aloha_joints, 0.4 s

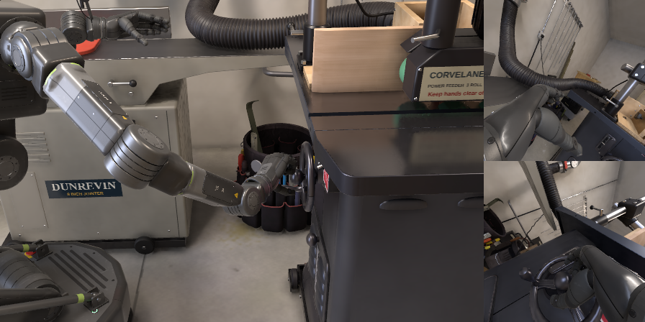R joints 7 67 -30 73 50 39 -9, 520 -540 646, 81 -16 -56, 56 45 69, 49, tips 15 4 125, 15 89 125, 6 46 83, -10 41 66, -21 39 60. L joints 43 13 -44 133 -2 -68 99, 485 -63 944, 38 -87 -32, -92 -32 -22, 96, tips 15 12 123, 21 -106 124, 4 -106 125, -13 -107 122, -28 -104 102. Torso joints 155. Camera -406 -1276 1368, 62 61 -50, 69 -72 -2
[0.752, 0.227, -0.769, 2.321, -0.030, -1.182, 1.732, 1.00, 0.015, 0.012, 0.123, 0.021, -0.106, 0.124, 0.004, -0.106, 0.125, -0.013, -0.107, 0.122, -0.028, -0.104, 0.102, 0.120, 1.172, -0.521, 1.266, 0.878, 0.689, -0.155, 0.51, 0.015, 0.004, 0.125, 0.015, 0.089, 0.125, 0.006, 0.046, 0.083, -0.010, 0.041, 0.066, -0.021, 0.039, 0.060, 0.155]

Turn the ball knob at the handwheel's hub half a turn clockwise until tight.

[0.755, 0.227, -0.767, 2.324, -0.026, -1.185, 1.731, 1.00, 0.015, 0.012, 0.123, 0.021, -0.106, 0.124, 0.004, -0.106, 0.125, -0.013, -0.107, 0.122, -0.028, -0.104, 0.102, -0.197, 1.034, -0.207, 1.563, 1.162, 0.718, -0.789, 0.49, 0.015, 0.004, 0.125, 0.016, 0.090, 0.126, 0.006, 0.044, 0.075, -0.010, 0.041, 0.066, -0.021, 0.039, 0.060, 0.154]
